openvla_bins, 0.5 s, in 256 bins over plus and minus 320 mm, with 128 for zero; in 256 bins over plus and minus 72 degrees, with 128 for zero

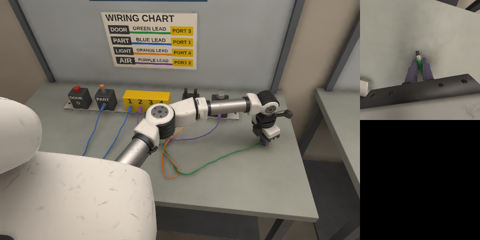R 341 85 967, 22 64 73, 36 64 -68, 13. Base. Camera 762, -3 -72 -70

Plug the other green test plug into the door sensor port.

99 104 112 128 122 122 1 128 128 128
